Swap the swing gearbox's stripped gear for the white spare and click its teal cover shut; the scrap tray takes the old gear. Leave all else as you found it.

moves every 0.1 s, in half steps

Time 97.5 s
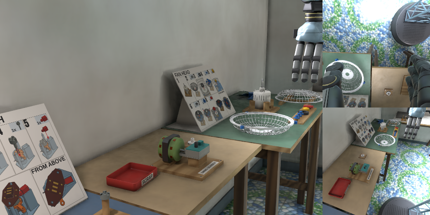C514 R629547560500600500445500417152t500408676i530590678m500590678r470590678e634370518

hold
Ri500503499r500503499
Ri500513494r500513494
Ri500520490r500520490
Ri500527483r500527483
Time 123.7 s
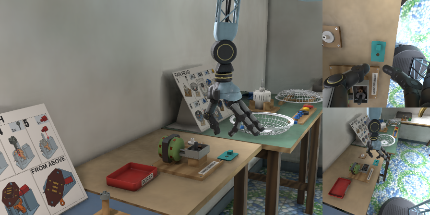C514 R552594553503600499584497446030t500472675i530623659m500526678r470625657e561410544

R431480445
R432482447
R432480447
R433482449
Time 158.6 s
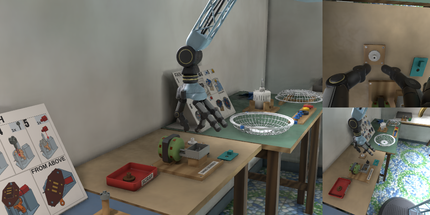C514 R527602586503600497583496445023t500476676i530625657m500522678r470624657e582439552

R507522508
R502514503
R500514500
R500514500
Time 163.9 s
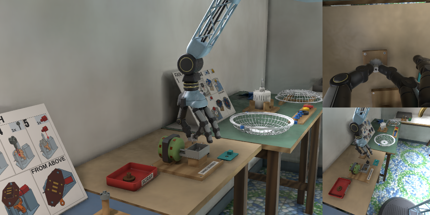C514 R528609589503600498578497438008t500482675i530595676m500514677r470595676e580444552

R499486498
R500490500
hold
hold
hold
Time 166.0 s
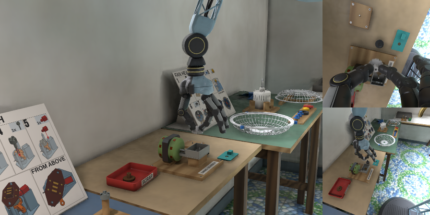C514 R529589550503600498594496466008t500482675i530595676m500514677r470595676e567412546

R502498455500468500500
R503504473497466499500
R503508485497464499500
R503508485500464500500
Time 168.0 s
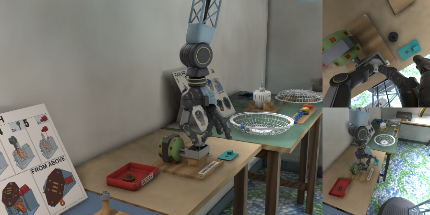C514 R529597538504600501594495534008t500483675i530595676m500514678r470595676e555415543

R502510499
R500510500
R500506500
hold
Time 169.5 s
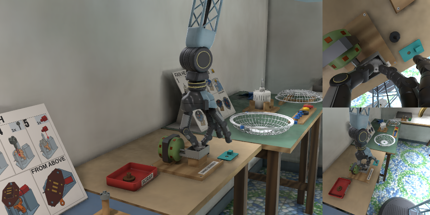C514 R529599538505600501594495534008t500483675i530595676m500514678r470595676e555419544

R500504500
R501504497
hold
R499502498
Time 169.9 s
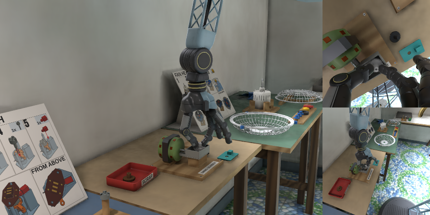C514 R529600538505600501594495534008t500483675i530595676m500514678r470595676e555419544

hold
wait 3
R500500500
R500502500
hold
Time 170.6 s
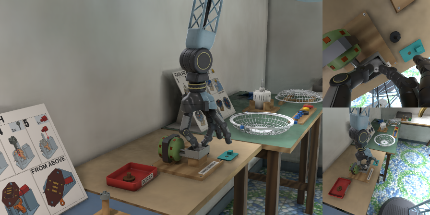C514 R529601538505600501594495534008t500483675i530595676m500514678r470595676e555420544

R500502500
R500502500
hold
hold
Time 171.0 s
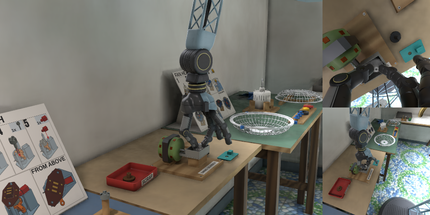C514 R529601538504600501594495534008t500483675i530595676m500514678r470595676e555420544

hold
Rt500504499m500493498
Rt500501500m500499500
Rt500499500m500501500
hold
Rt500499500m500501500
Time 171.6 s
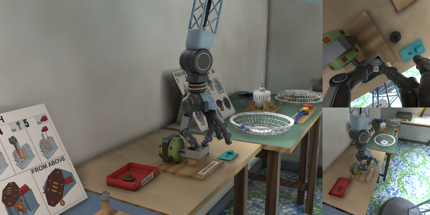C514 R529601538504600501594495534011t500481676i530595676m500515678r470595676e555420544

Rm500502500
Rt500497499m500504500
Rt500497499
Rt500497499m500505500
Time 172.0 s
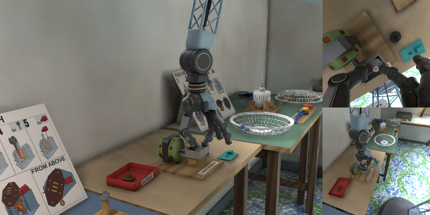C514 R529601538504600501594495534013t500480675i530595676m500516677r470595676e555420544

Rt500497500m500505501
hold
Rt500497501m500505502
Rm500506502
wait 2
R501490502m500507502
R500480500
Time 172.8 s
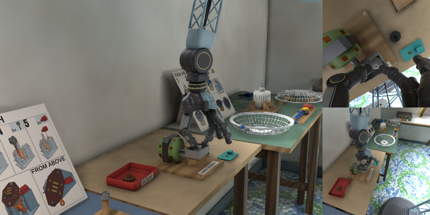C514 R529600538504600501594496534015t500479675i530595676m500517677r470595676e555419544

R501472502t500497501m500507502
R500474500500502500500i500508496m500504501r500508496e507476496
R501480506500514500500i500516491m500500499r500516491
R505490513498526501500i500517490r500517491
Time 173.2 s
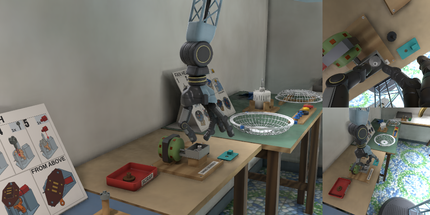C514 R529595539504600501596496528024t500476675i530606670m500524679r470606670e556414544

R506494518498532501500i500516490r500518488
R506494518500534500500i500512492r500514490e525498506
R507494517501534502500i500510492r500510492
R508494518501534502500i500507494r500506495
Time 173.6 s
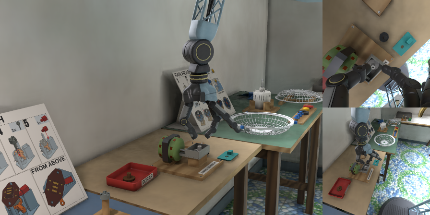C514 R531594542504600500600496506024t500476675i530620661m500523678r470621660e561414545

R507498524500532500500
R506504526500530500500
R509510527500530500500
R510510529500530500500
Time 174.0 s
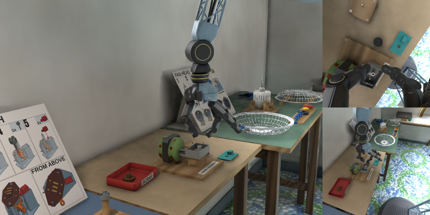C514 R533595548504600499598496480024t500476675i530624657m500523678r470624657e565415546

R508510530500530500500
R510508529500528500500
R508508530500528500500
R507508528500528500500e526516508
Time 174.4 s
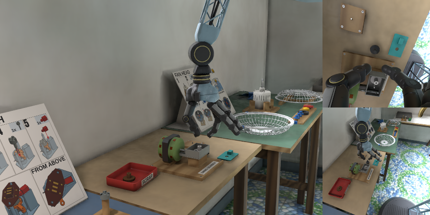C514 R534596554503600498593496462024t500476675i530624657m500523678r470624657e570418548

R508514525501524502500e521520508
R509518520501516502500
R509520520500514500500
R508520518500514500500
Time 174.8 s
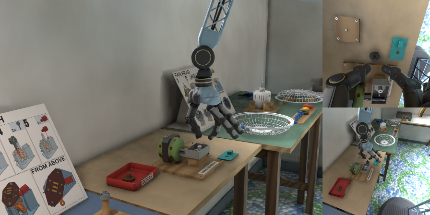C514 R536600559503600497585496448024t500476675i530624657m500523678r470624657e574423549

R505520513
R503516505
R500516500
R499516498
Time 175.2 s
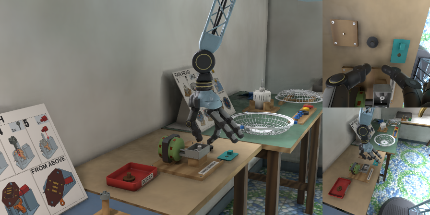C514 R537604560502600497584496446024t500476675i530624657m500523678r470624657e575427550

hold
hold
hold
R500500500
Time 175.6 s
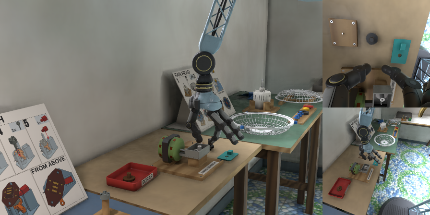C514 R537605560502600498584497446024t500476675i530624657m500523678r470624657e574427550

R500500504
R508498521502506499500
R514498540502512499500
R518500547
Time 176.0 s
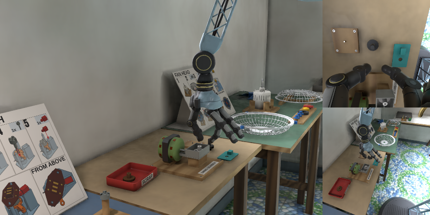C514 R539605566503600498581497442024t500476675i530624657m500523678r470624657e577428551

R518502547
R517504545
R517506541
R513510530
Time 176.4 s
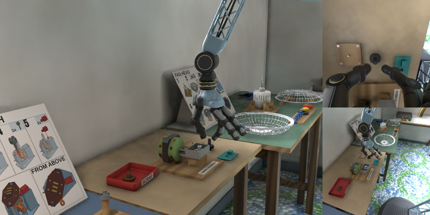C514 R542606575503600498581496442024t500476675i530624657m500523678r470624657e585433552

R508514518
R503516505
R498512501
R500510500
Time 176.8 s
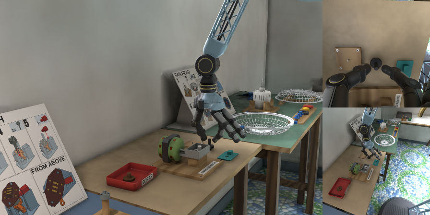C514 R543609576503600498581497442024t500476675i530624657m500523678r470624657e586436552

R500510500
hold
R499502498
hold
hold
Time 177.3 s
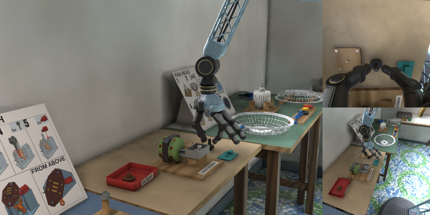C514 R543610576503600498581497442024t500476675i530624657m500523678r470624657e586437552

hold
R501504497
R501506497
R501504497
hold
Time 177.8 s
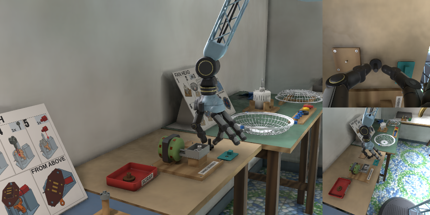C514 R543611576503600498581497442024t500476675i530624657m500523678r470624657e586438552

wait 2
Rt500502500m500497500
Rt500504500m500495500
hold
Rt500504500m500495500
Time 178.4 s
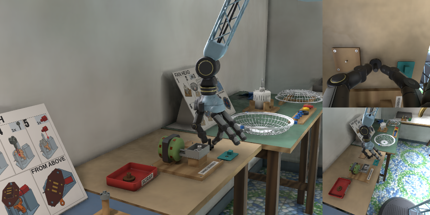C514 R543611576503600498581497442017t500479675i530624657m500519678r470624657e586438552

Rt500504500m500495500
Rt500504500m500495500
Rt500504500m500495500
Rt500499500m500499499
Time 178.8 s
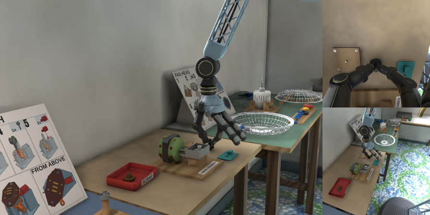C514 R543611576503600498581497442009t500482676i530624657m500515678r470624657e586438552

Rt500503499i500498502m500493497r500498502
Rt500508497i500493506m500486494r500493506
Rt500511496m500484493
Ri500492506r500492506
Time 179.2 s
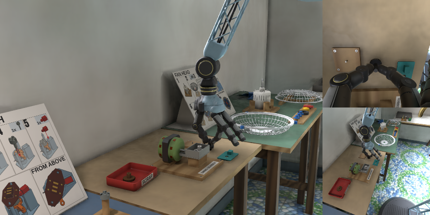C514 R543611576503600498581497442007t500483675i530619662m500513677r470619662e586438552

Rt500511496i500492506m500484494r500492506
Ri500492506r500492506
Ri500492505r500492505
Ri500492505m500484493r500492505
